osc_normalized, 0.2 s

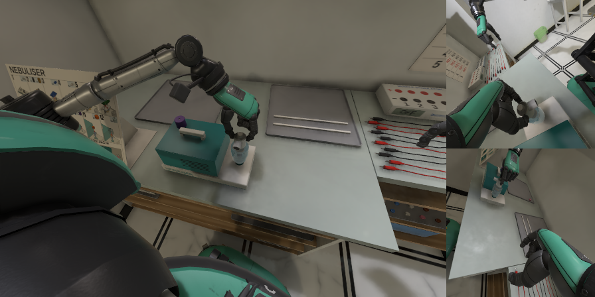R 486 -209 1019, -1 -1 -100, 33 94 -1, 40, tips 15 8 124, 15 84 125, 7 43 74, -10 41 66, -21 39 60. L 384 173 969, -3 -1 -100, -26 96 -1, 14, tips 14 -26 124, 15 -66 125, 7 -45 63, -10 -43 56, -22 -42 51. Base. Head 31 46. Camera 120 42 1292, 50 36 -78, 52 -85 -6

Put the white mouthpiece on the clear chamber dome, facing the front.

[0.000, 0.000, 0.000, 0.000, 0.000, 0.000, 0.16, 0.000, 0.000, 0.000, 0.000, 0.000, 0.000, 0.000, 0.000, 0.000, 0.000, 0.000, 0.000, 0.000, 0.000, 0.000, 0.000, 0.000, -0.028, 0.000, 0.000, 0.000, 0.99, 0.000, 0.000, 0.000, 0.000, 0.000, 0.000, 0.000, 0.000, 0.000, 0.000, 0.000, 0.000, 0.000, 0.000, 0.000, 0.000, 0.000, 0.000, 0.000, 0.000]
